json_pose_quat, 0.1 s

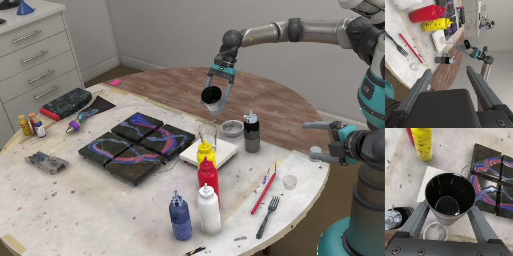R 511 -242 947, 41 33 -85, 79 -59 16, 64. L 301 191 1054, 43 -80 -41, 19 -36 91, 72. Camera 597 1051 1702, 0 -84 -55, -99 8 -11
{"right": {"position": [0.511, -0.242, 0.947], "rotation": [0.049, -0.849, -0.452, -0.270], "gripper": 0.064}, "left": {"position": [0.301, 0.191, 1.054], "rotation": [0.527, 0.814, 0.204, 0.132], "gripper": 0.072}}

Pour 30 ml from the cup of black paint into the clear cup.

{"right": {"position": [0.515, -0.247, 0.940], "rotation": [0.028, -0.852, -0.460, -0.248], "gripper": 0.059}}
